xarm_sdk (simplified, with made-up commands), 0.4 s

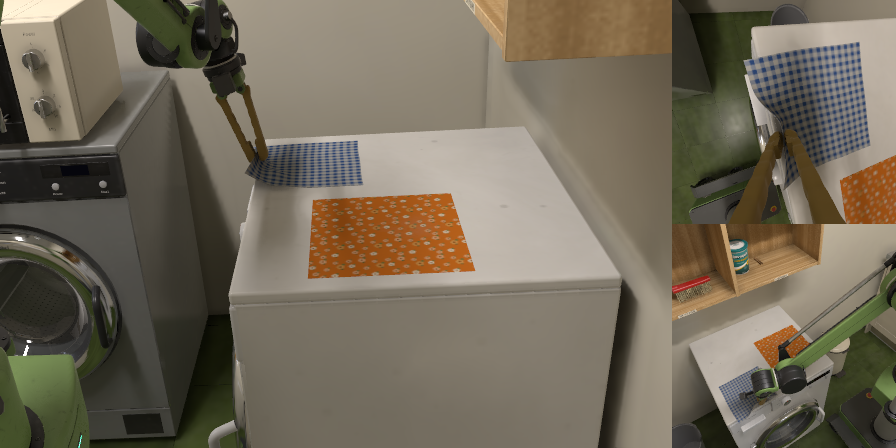R 323 706 889, 26 0 -97, 97 0 26, 2. Camera 501 -600 1414, -2 89 -46, 100 0 -5
arm.set_servo_cartesian([323.1, 706.0, 888.5, 164.9, -0.1, 90.2])
arm.set_gripper_position(14)

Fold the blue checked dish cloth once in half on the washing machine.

arm.set_servo_cartesian([321.5, 706.0, 884.2, 165.0, -0.1, 90.2])
arm.set_gripper_position(0)
